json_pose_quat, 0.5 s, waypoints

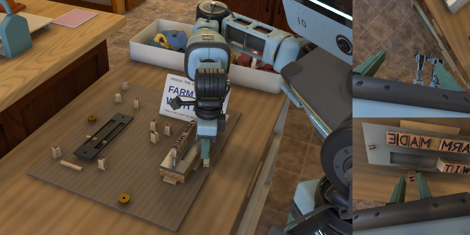R 364 -238 60, 0 0 -100, -32 -95 0, 25. L 414 307 329, 0 0 -100, 0 -100 0, 110. Base. Camera 630 496 737, -20 -78 -59, -97 23 2
{"right": {"position": [0.364, -0.238, 0.060], "rotation": [0.002, -0.987, 0.160, 0.000], "gripper": 0.025}, "left": {"position": [0.414, 0.307, 0.329], "rotation": [0.000, 1.000, 0.000, 0.000], "gripper": 0.110}, "base": [0.000, 0.000, 0.000]}

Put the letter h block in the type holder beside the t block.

{"right": {"position": [0.362, -0.238, 0.037], "rotation": [0.002, -0.989, 0.145, 0.001]}, "base": [-0.001, 0.000, 0.000]}
